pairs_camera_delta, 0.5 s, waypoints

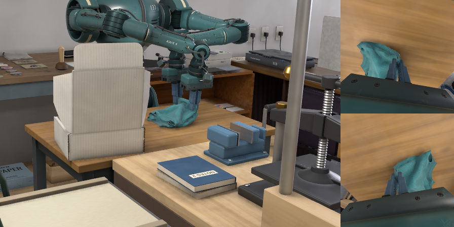R 86 -25 1938, -9 93 36, -84 12 -53, 7. L 27 -52 2023, 2 98 18, 85 -11 52, 8. Base. Camera 561, 4 -96 -27

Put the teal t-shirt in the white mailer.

R: position x=-55 y=-124 z=-98 rotation rx=-0.9 ry=+23.9 rz=+6.7 grip=-1 | L: position x=-12 y=-127 z=-84 rotation rx=-0.4 ry=+23.8 rz=+6.1 grip=-1 | base forward=+0 left=+0 turn_left=+0.0
